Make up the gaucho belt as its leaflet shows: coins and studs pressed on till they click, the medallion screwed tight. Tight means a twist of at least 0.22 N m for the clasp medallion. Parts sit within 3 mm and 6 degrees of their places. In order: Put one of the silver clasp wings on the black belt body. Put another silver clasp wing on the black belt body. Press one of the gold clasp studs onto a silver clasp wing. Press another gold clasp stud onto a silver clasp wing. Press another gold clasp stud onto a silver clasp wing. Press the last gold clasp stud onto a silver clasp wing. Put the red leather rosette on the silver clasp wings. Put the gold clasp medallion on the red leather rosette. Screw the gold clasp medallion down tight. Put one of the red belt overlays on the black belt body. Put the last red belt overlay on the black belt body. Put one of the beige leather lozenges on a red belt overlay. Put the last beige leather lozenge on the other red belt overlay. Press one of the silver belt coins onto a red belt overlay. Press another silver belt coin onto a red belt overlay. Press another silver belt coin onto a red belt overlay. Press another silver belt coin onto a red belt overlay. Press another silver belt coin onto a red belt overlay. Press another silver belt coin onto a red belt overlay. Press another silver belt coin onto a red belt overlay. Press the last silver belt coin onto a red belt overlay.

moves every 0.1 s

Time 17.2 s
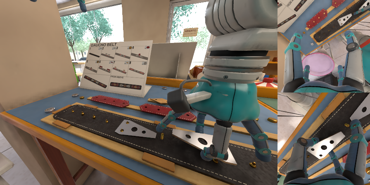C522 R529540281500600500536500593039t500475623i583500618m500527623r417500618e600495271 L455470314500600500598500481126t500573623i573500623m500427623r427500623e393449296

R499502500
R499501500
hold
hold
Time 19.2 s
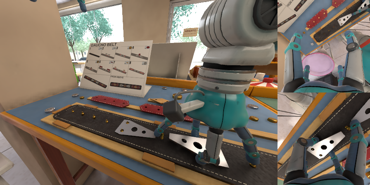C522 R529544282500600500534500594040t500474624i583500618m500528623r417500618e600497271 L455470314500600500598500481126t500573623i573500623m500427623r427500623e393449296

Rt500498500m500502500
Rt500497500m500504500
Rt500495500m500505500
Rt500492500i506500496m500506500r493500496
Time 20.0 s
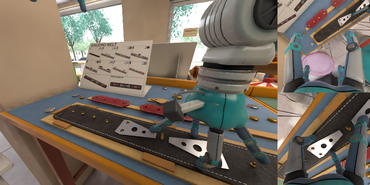C522 R529544282500600500534500594057t500465623i594500611m500535623r407500611e600497271 L455470314500600500598500481126t500573623i573500623m500427623r427500623e393449296

R499493499i502500498r497500497
R500488499i503500497r498500498
R501482499i503500497r498500498
R500477499i503500497e501484504
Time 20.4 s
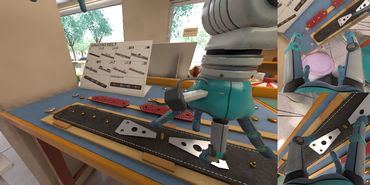C522 R529538282500600500534500594057t500465623i593500611m500535623r408500612e600495272 L455470314500600500598500481126t500573623i573500623m500427623r427500623e393449296

R500476499r496500496e500475506
R500479499e502474505
R500487499e501483503
hold
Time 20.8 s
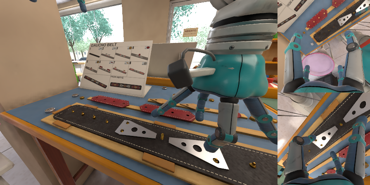C522 R529532282500600500534500594057t500465623i593500612m500535623r408500612e600486274 L455470314500600500598500481126t500573623i573500623m500427623r427500623e393449296

hold
hold
hold
Rt500498500i502500498m500502500r497500497
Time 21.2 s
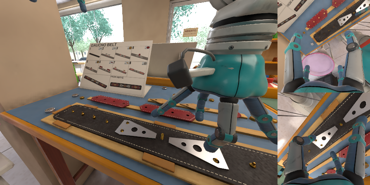C522 R529532282500600500534500594057t500464623i593500612m500535623r408500612e600486274 L455470314500600500598500481126t500573623i573500623m500427623r427500623e393449296

Rt500489502i497500502m500511502r502500501
Rt500478503i489500508m500524503r511500507
Rt500468500i483500509m500530500r517500509
Ri485500508m500528498r515500508
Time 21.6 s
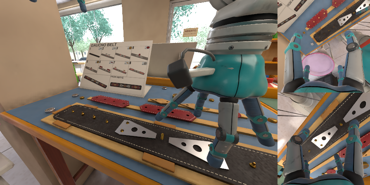C522 R529532282500600500534500594107t500439626i579500621m500559626r421500621e600486274 L455470314500600500598500481126t500573623i573500623m500427623r427500623e393449296

hold
Rt500493498
Rt500496499r501500500
Ri499500500
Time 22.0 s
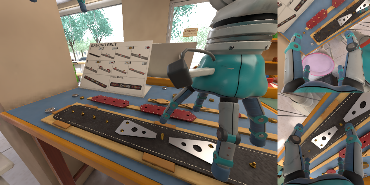C522 R529532282500600500534500594126t500428623i573500623m500572624r427500623e600486274 L455470314500600500598500481126t500573623i573500623m500427623r427500623e393449296

hold
R504498504500498500500t500509500i491500500m500492500r508500500
R513498514500495500500t500512500i488500500m500488500r512500500
R523498526500491500500t500511500r511500500
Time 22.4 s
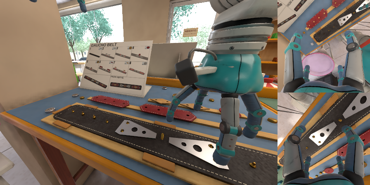C522 R531532285500600500531500595117t500434624i565500624m500566624r434500624e602486273 L455470314500600500598500481126t500573623i573500623m500427623r427500623e393449296

R531500535500487500500t500508499i490500499m500491499r510500499
R536500541501485500500t500506499i490500499m500490499r511500499
R537500543501484500500t500505500i489500500m500490500r511500500
R537499542500484500500t500506500i488500500m500489500r512500500
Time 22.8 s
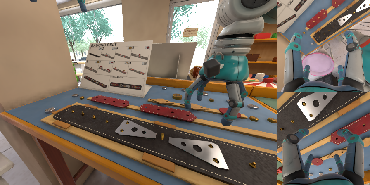C522 R545533302500600500510500599096t500444623i553500623m500554623r447500623e610484269 L455470314500600500598500481126t500573623i573500623m500427623r427500623e393449296

R537500541500484500500t500507500i488500500m500488500r513500500
R537501540501484500500t500508500i488500500m500489500r512500500
R537500539501484500500t500508500i488500500m500488500r512500500
R537500539501484500500t500508500i488500500m500488500r512500500
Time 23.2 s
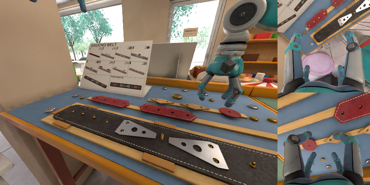C522 R563534322499600500484500599073t500453623i538500623m500540623r462500623e612482267 L455470314500600500598500481126t500573623i573500623m500427623r427500623e393449296

R537500540501484500500t500508500i488500500m500488500r512500500
R536501539501484499500t500511500i490500500m500488500r510500500
R535501538501485499500t500512500i495500500m500494500r505500500
R526503530500489500500t500512500i496500500m500495500r504500500
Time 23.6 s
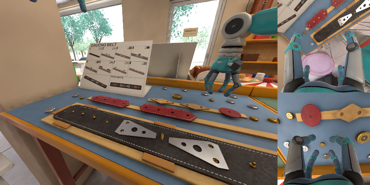C522 R578535339499600500463500593049t500466623i528500623m500528624r472500623e607482271 L455470314500600500598500481126t500573623i573500623m500427623r427500623e393449296

R514506518500494500500t500503500i494500499m500494499r505500499
R506507508501497499500t500510496i482500493m500482493r518500493
R502503503501498499500t500502499i497500499m500497499r502500499
Rt500510497i490500496m500490496r510500496
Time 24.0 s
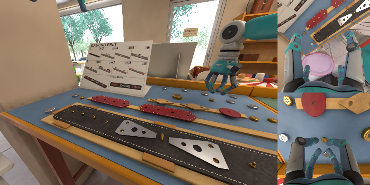C522 R581537342500600500459500591030t500474621i517500620m500517620r482500620e603482273 L455470314500600500598500481126t500573623i573500623m500427623r427500623e393449296

Rt500499502i509500503m500509503r491500503
Rt500500501i501500501m500501501r499500501
R500499499t500497502i509500503m500509503r492500503
Rt500499501r495500502
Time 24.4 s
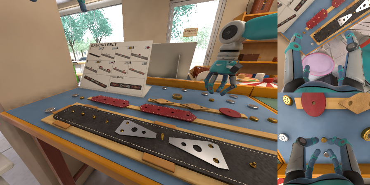C522 R581537342500600500459500591034t500474622i522500622m500522622r478500622e603482273 L455470314500600500598500481126t500573623i573500623m500427623r427500623e393449296

hold
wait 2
R499499499
hold
hold
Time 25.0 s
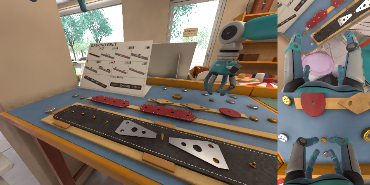C522 R581538342500600500459500591039t500473623i526500623m500526623r474500623e602483273 L455470314500600500598500481126t500573623i573500623m500427623r427500623e393449296

hold
R500509500t500505500i495500500m500495500r505500500
R500520501
R500522501t500505500m500495500r506500500
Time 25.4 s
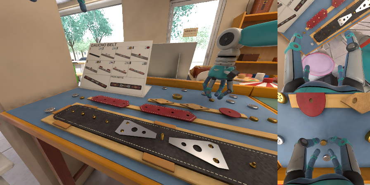C522 R581544343500600500459500591032t500477623i523500623m500523623r478500623e601485273 L455470314500600500598500481126t500573623i573500623m500427623r427500623e393449296

R499517501t500505500i495500500m500495500r506500500
R499510500t500505500i495500500m500495500r506500500
R501504500t500505500i495500500m500495500r506500500
Rt500505500i495500500m500495500r506500500
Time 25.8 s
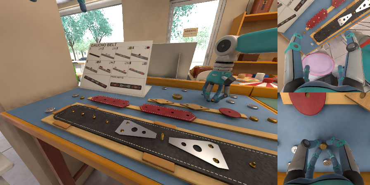C522 R581547344500600500459500591021t500483623i518500623m500518623r484500623e600488274 L455470314500600500598500481126t500573623i573500623m500427623r427500623e393449296

Rt500505500i495500500m500495500r505500500
Rt500505500i495500500m500495500r506500500
R499501498i497500500m500494500r504500500
R499501498t500503498i496500498m500496498r504500498
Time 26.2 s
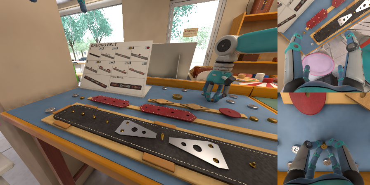C522 R581547344500600500459500591015t500486624i515500624m500515624r486500624e600487274 L455470314500600500598500481126t500573623i573500623m500427623r427500623e393449296

Rr504500497
R499500498
R500493499
R500484500e501489501
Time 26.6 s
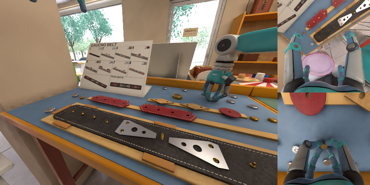C522 R581546343500600500459500591015t500486623i515500623m500515623r486500623e600487274 L455470314500600500598500481126t500573623i573500623m500427623r427500623e393449296

R500473500
R498470498
R489476493
R479484489
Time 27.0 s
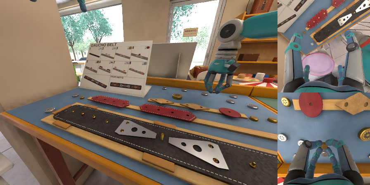C522 R578536342500600500459500591015t500486623i515500623m500515623r486500623e602481274 L455470314500600500598500481126t500573623i573500623m500427623r427500623e393449296

R468492484
R458497481
R451501478
R449502476
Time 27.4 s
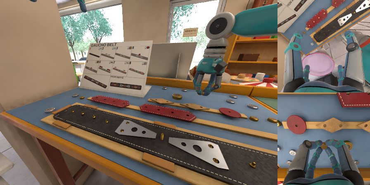C522 R559535334500600500459500591015t500486623i515500623m500515623r486500623e601482274 L455470314500600500598500481126t500573623i573500623m500427623r427500623e393449296

R449501475e488502506
R449500474e485501507
R449498475e482500508
R449498476e478501509
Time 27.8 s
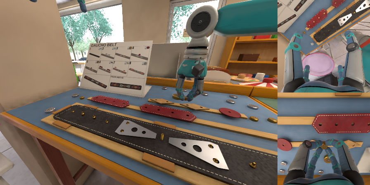C522 R538536323500600500459500591015t500486623i515500623m500515623r486500623e595483277 L455470314500600500598500481126t500573623i573500623m500427623r427500623e393449296

R450498476e475503509
R450498476
R448497475
R446497474
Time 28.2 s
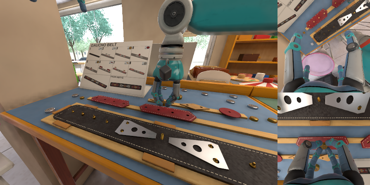C522 R516536313500600500459500591015t500486623i515500623m500515623r486500623e583484280 L455470314500600500598500481126t500573623i573500623m500427623r427500623e393449296

R447498475
R450499477
R456500479
R462500481
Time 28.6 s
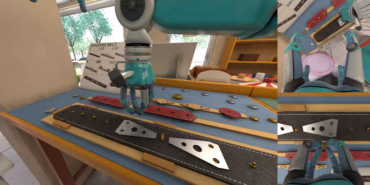C522 R495536303500600500459500591015t500486623i515500623m500515623r487500623e566485282 L455470314500600500598500481126t500573623i573500623m500427623r427500623e393449296

R474504486
R485509492
R494509497
R499506499
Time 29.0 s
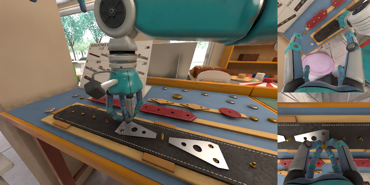C522 R490540300500600500459500591015t500486623i515500623m500515623r487500623e560487282 L455470314500600500598500481126t500573623i573500623m500427623r427500623e393449296

R501503500
R501501500
hold
hold
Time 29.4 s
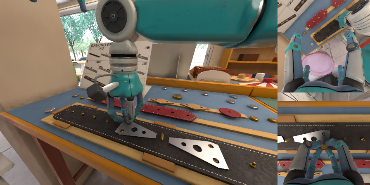C522 R490541301500600500459500591015t500486623i515500623m500515623r487500623e560488282 L455470314500600500598500481126t500573623i573500623m500427623r427500623e393449296

hold
hold
hold
hold
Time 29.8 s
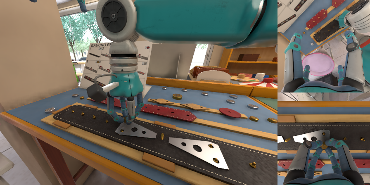C522 R490541301500600500459500591015t500486623i515500623m500515623r487500623e560488282 L455470314500600500598500481126t500573623i573500623m500427623r427500623e393449296

hold
R500498500
R500499501t500502499i496500498m500496498r503500499
R500501501
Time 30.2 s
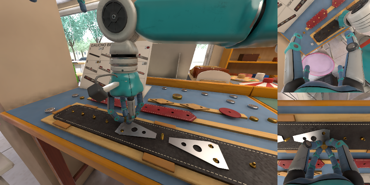C522 R490541301500600500459500591015t500486623i515500623m500515623r486500623e560488282 L455470314500600500598500481126t500573623i573500623m500427623r427500623e393449296

R500503500
R500504500
R500504500
hold
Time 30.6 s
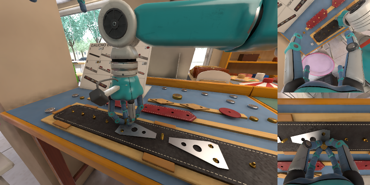C522 R490543301500600500459500591015t500486623i515500623m500515623r486500623e560489281 L455470314500600500598500481126t500573623i573500623m500427623r427500623e393449296

hold
hold
R500492500t500501499i498500499m500498499r502500499
R501483500t500501500i499500500m500501500r500500501
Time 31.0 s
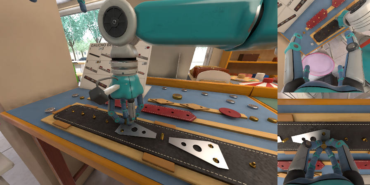C522 R490541301500600500459500591014t500486623i514500622m500514622r487500623e560489281 L455470314500600500598500481126t500573623i573500623m500427623r427500623e393449296

R502478500t500499500i502500500m500502500r498500500
R505479499500499500500t500491501i509500501m500509501r490500501
R514487499500497500500t500488501i512500501m500512501r487500500e514491502
R525494499500495500500t500490500
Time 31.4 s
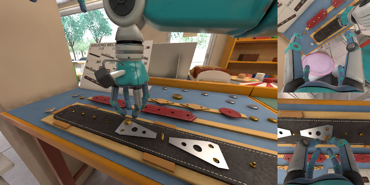C522 R495535302500600500456500590031t500478624i522500623m500522623r478500623e563485282 L455470314500600500598500481126t500573623i573500623m500427623r427500623e393449296

R539497500500492500500t500494500
R550497501500490500500i503500500
R556498501500489499500
R557499501500489499500
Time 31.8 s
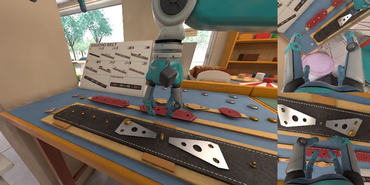C522 R513535302500600500445500584039t500474623i526500623m500526623r474500623e582485280 L455470314500600500598500481126t500573623i573500623m500427623r427500623e393449296

R556500502500489500500
R555501503500489500500
R555500503500489500500
R555499502499489499500
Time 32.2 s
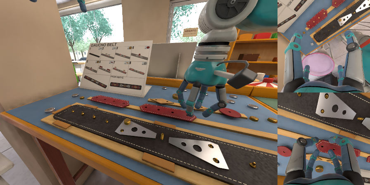C522 R537535304500600501432499573039t500474623i526500623m500526623r474500623e603485273 L455470314500600500598500481126t500573623i573500623m500427623r427500623e393449296

R554499502499489499500
R553500502500489500500e536492474
R552500501500489500500
R553500501500490500500
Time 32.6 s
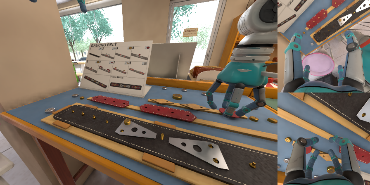C522 R560536305500600500421500561039t500474623i526500623m500526623r474500623e618482262 L455470314500600500598500481126t500573623i573500623m500427623r427500623e393449296

R554499503500490500500
R555498504500489499500
R555498503500489499500
R555498502500489500500
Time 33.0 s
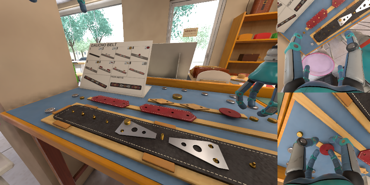C522 R587536307500600500411500547039t500474623i526500623m500526623r474500623e629480250 L455470314500600500598500481126t500573623i573500623m500427623r427500623e393449296

R549498502500490500500
R541498501500491500500
R528502501500494500500
R515505500501497499500
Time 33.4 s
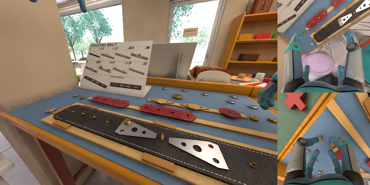C522 R602537308500600500407500536039t500474623i526500623m500526623r474500623e634479243 L455470314500600500598500481126t500573623i573500623m500427623r427500623e393449296

R507504500
R503501499500499500500
R501499499
hold
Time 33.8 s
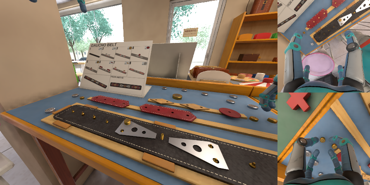C522 R604539308500600500406500535039t500474623i526500623m500526623r474500623e634479242 L455470314500600500598500481126t500573623i573500623m500427623r427500623e393449296

hold
R501508500t500505500i495500500m500495500r505500500
R502518500t500506500m500494500r506500500
R502521500t500506500i494500500
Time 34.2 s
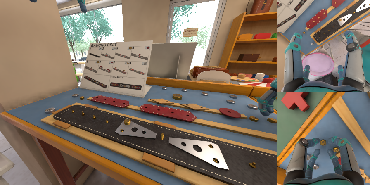C522 R604544308500600500406500535031t500478624i523500623m500522624r477500624e634481242 L455470314500600500598500481126t500573623i573500623m500427623r427500623e393449296

R502516501t500506500i494500500m500494500r506500500
R501509500t500506500i494500500m500494500r506500500
R499502499t500506500i494500500m500494500r506500500
Rt500506500i494500500m500494500r506500500
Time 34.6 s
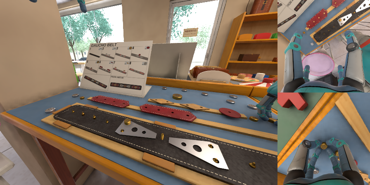C522 R604547309500600500406500535020t500484624i517500624m500517624r483500624e634483243 L455470314500600500598500481126t500573623i573500623m500427623r427500623e393449296

Rt500506500i494500500m500494500r506500500
R500501499t500502500i494500500m500498500r506500500
Rt500503498i496500498m500496498r504500498
Rt500504497i495500497m500495497r505500497
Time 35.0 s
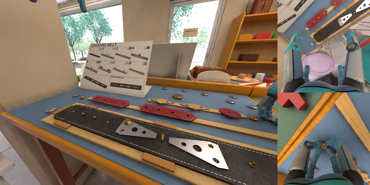C522 R604547309500600500406500535015t500486624i515500624m500515624r486500624e634483243 L455470314500600500598500481126t500573623i573500623m500427623r427500623e393449296

Rt500504498m500494497
R500500499i496500498m500495498r504500498
R500493499
R501484499e501490500
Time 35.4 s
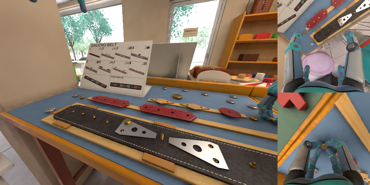C522 R604546309500600500406500535015t500487624i514500623m500515624r486500624e633483243 L455470314500600500598500481126t500573623i573500623m500427623r427500623e393449296

R500474499e502485499
R497470497500499499500
R488476493500496500500
R478485490500493500500
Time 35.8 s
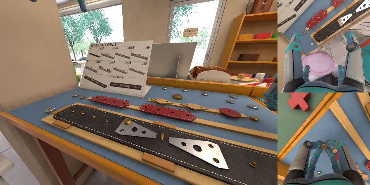C522 R601536307500600500405500532015t500487624i514500623m500515624r486500624e634478242 L455470314500600500598500481126t500573623i573500623m500427623r427500623e393449296

R465492485500489500500
R454496481500486500500
R450498477500485500500
R450499475500484500500
